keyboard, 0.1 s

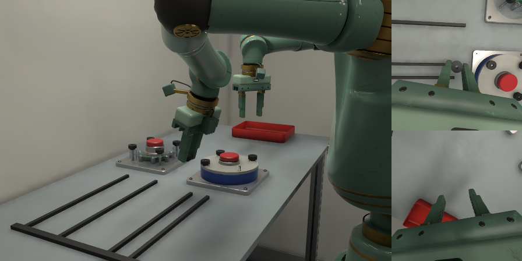R 174 247 1257, 0 100 0, -92 0 -38, 50. L -20 276 901, -24 95 19, 63 0 78, 22. Base. Camera 1195, 0 24 97, 100 0 0

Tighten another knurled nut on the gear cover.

L> d14 w5 e1 x22
